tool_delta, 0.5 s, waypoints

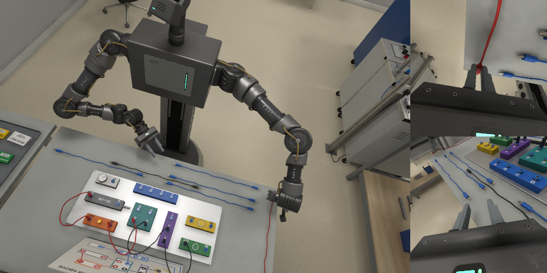R -64 1095 597, 63 50 -59, -69 0 -73, 39. L 527 1129 413, 10 91 41, -97 0 24, 12. Base. Camera 1986, 13 83 54, 99 -16 0

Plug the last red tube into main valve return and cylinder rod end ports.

R500500500 L519501397500536500488 B500500500
